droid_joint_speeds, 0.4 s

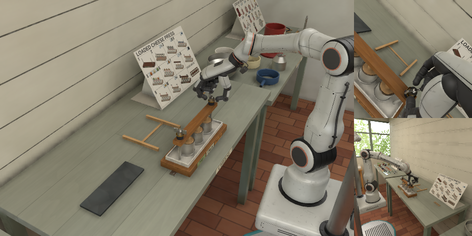R joints 39 -9 120 24 57 -85, 491 -189 992, 2 1 -100, 98 18 2, 17, tips 24 39 154, 24 94 157, 9 62 105, -14 57 94, -30 56 84. Torso joints 419. Camera 95 1032 1772, 34 -75 -56, -91 -41 0

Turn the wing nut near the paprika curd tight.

[-0.16, -0.19, 0.16, -0.27, -0.46, 1.07, 0.93, 0.000, 0.002, 0.000, 0.001, -0.014, 0.000, 0.000, 0.000, 0.000, 0.000, 0.000, 0.000, 0.000, 0.000, 0.000, 0.000]
